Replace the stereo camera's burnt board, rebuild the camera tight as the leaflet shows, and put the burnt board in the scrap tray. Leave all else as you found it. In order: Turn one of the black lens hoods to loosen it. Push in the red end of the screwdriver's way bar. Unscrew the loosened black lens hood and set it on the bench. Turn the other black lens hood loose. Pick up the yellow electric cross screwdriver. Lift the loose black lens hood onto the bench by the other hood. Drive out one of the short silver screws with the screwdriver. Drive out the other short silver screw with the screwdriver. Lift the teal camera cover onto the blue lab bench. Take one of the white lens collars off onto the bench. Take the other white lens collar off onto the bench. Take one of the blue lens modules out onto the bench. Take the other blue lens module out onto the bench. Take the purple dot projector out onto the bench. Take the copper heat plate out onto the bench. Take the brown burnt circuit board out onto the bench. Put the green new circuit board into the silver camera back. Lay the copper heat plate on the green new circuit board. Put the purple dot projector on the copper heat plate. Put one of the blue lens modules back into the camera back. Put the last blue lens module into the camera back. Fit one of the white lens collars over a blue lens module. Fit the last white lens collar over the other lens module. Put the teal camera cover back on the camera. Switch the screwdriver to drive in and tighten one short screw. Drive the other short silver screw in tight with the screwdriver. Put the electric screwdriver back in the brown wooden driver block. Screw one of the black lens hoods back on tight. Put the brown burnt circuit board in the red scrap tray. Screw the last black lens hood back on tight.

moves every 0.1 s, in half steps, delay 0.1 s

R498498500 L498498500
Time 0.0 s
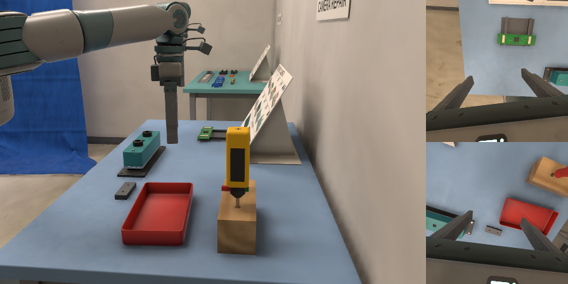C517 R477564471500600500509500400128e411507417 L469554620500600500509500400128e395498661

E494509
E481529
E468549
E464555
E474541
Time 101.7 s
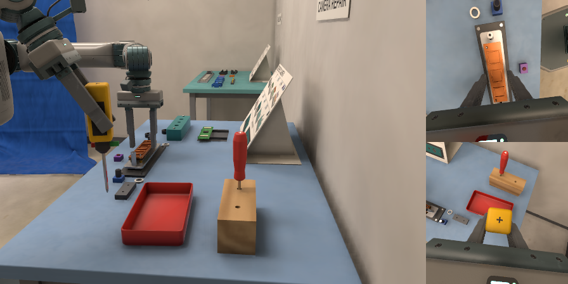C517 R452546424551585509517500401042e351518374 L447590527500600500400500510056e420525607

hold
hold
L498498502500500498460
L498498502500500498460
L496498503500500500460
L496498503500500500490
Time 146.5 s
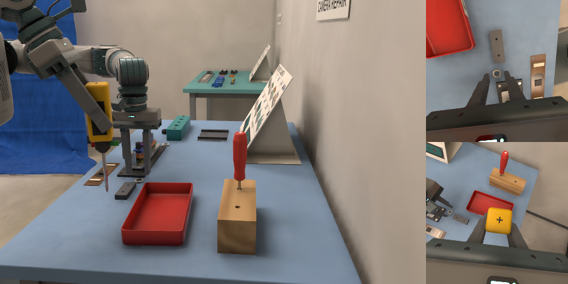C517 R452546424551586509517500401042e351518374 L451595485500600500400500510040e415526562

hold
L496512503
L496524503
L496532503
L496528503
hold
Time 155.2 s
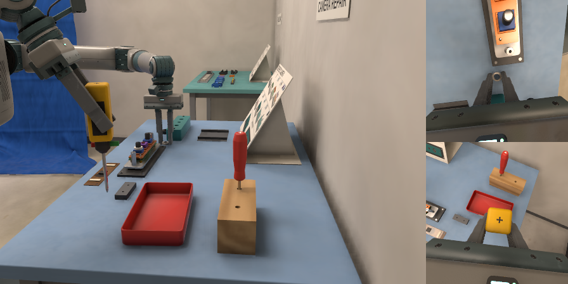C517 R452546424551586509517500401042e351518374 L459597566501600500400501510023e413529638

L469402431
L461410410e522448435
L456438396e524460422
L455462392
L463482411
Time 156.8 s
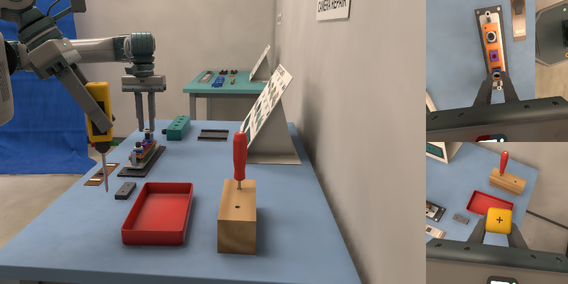C517 R452546424551586509517500401042e351518374 L448581539500600500400500510023e418520619

L498534502
L498526502
L498514502
hold
hold
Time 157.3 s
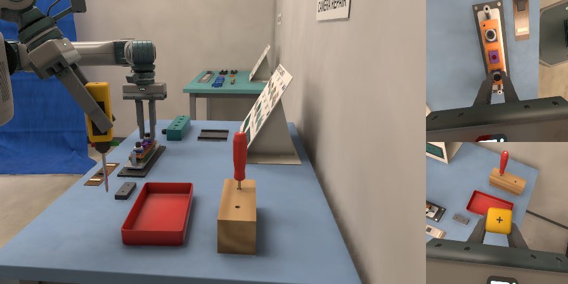C517 R452546424551586509517500401042e351518374 L448587539500600500400500510023e418523619

hold
L496500501500500500517
hold
L496498501
hold
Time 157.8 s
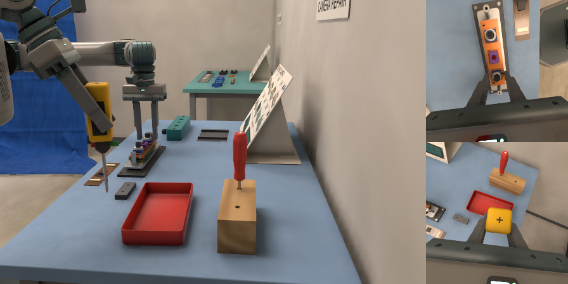C517 R452546424551586509517500401042e351518374 L448587539500600500400500510040e418524619

L498494502
L498478502
L498462502
L499446506
L501442516
L511456545e491470530
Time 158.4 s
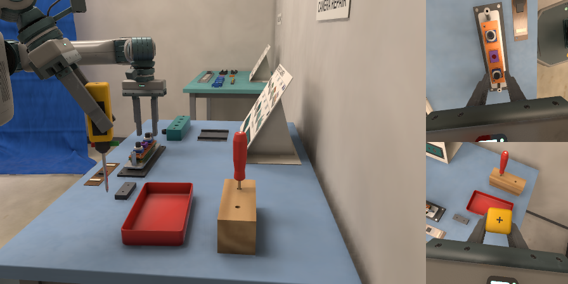C517 R452546424551586509517500401042e351518374 L448583539500600500400500510040e418521619

L518474576500500500532
L527490609
L532496628
L535498640
L535498644
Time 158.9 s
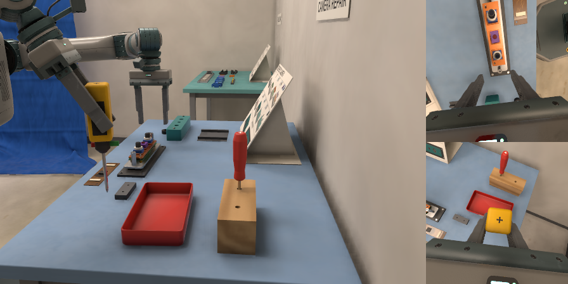C517 R452546424551586509517500401042e351518374 L452577554501600500400501510072e415518631

L536498646
L536498646e459500583
L536502646
L535508644
L534524638500500500500
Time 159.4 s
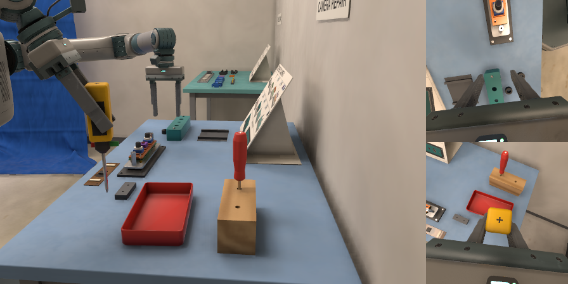C517 R452546424551586509517500401042e351518374 L460577582500600500400500510072e407519649

L532538628
L524536603
L516526574
L509510545
L504502522
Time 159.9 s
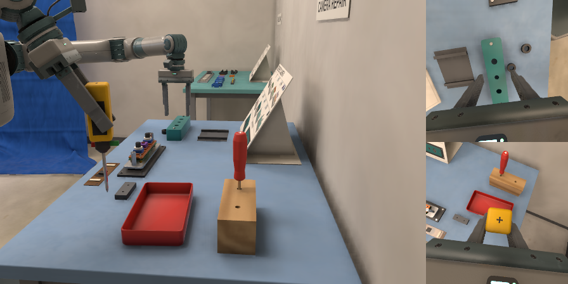C517 R452546424551586509517500401042e351519374 L466583606500600499401500510072e400523660

hold
hold
hold
hold
L496516501
L496534501e502510500
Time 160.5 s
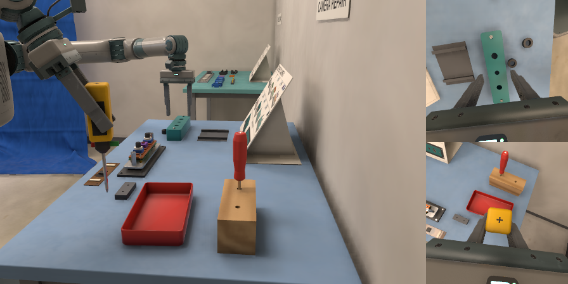C517 R452546424551586509517500401042e351519374 L467584609500600500400500510072e400523661

L496554501e502524498
L498560502e502526498
L498554502
L498540502
L498522500
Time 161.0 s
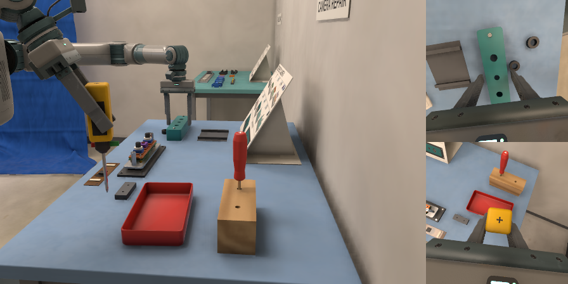C517 R452546424551586509517500401042e351518374 L467594609500600500400500510072e400527661

hold
hold
hold
L498498502500500500460
L498498502500500500460
L498498502500500500460
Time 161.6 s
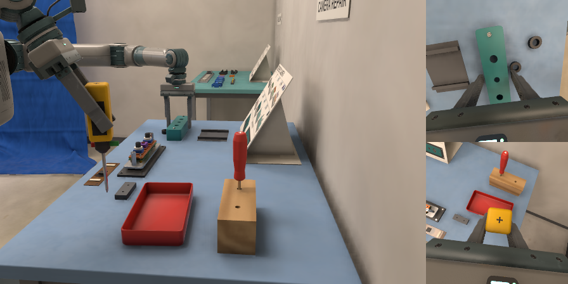C517 R452546424551586509517500401042e351518374 L467596608500600500400500510060e400529661

L498498500500500500490
L498498500500500500490
L498498500500500500490
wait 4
L495480497
L493458487
L489426465
L483402440
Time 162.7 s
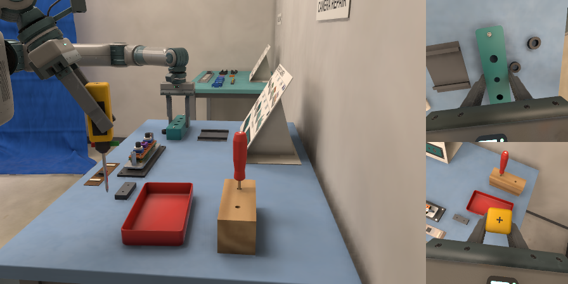C517 R452546424551586509517500401042e351518374 L467594608500600500400500510056e400528661

L476394417
L473398399
L468422386e539456436
L466446374e541468427
L464470364e542480421
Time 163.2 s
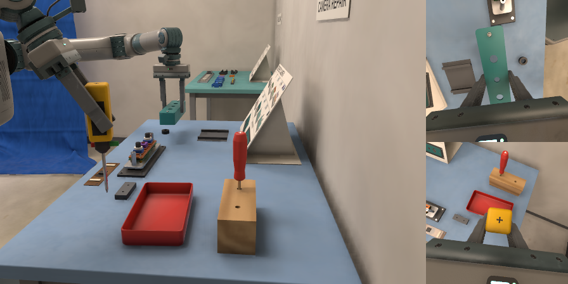C517 R452546424551586509517500401042e351517374 L462575589500600500400500510056e406517650

L463484360e542486413
L463494358
L461496359
L461496357
L461496357
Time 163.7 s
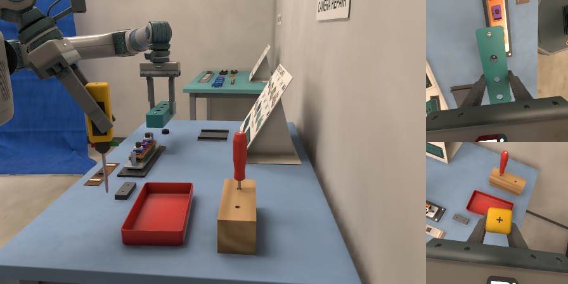C517 R452546424551586509517500401042e351518374 L456572564500600501400500510056e413515636

L461498359e530492389
L461498361
L467498378
L473502399
L481522434
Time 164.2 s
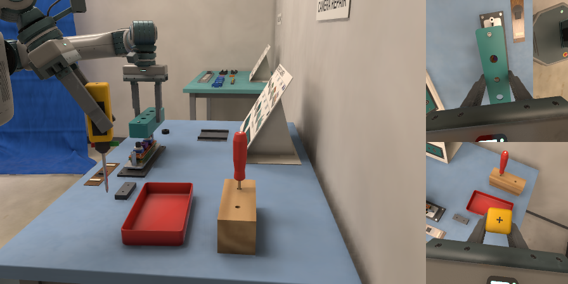C517 R452546424551586509517500401042e351518374 L449572535500600500400500510056e419514614

L487544464
L493560485
L495564497
L496552499
L498536500
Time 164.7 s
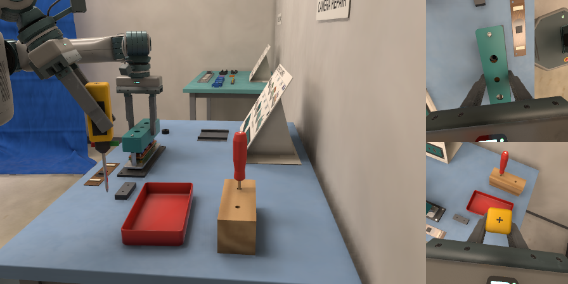C517 R452546424551586509517500401042e351518374 L447581526500600500400500510056e420519607

L498520500
L498508502
hold
hold
hold
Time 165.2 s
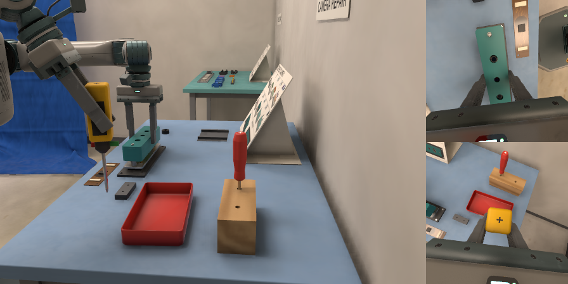C517 R452546424551586509517500401042e351518374 L447586526500600500400500510056e420523607

L498498502
L498502502
L496504503
L496506503
L496506503
L498506502
hold
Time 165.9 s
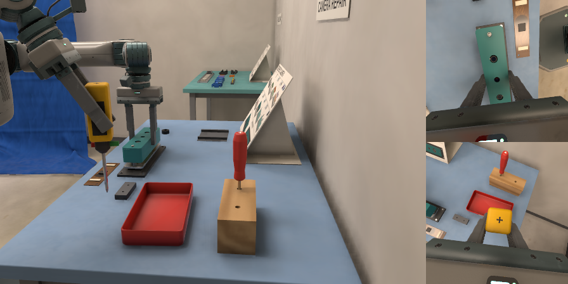C517 R452546424551586509517500401042e351518374 L447587526500600500400500510056e420523607

hold
hold
hold
L496502501
L496506501
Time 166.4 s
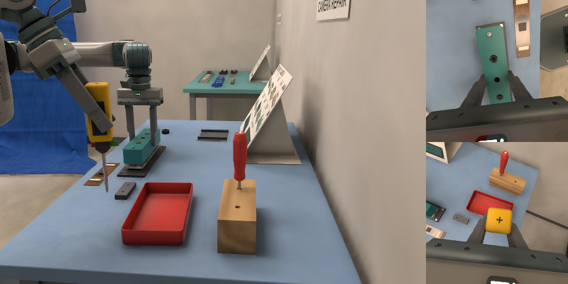C517 R452546424551586509517500401042e351518374 L447588526500600500400500510056e420524607

L498510500
L498510502
hold
hold
hold
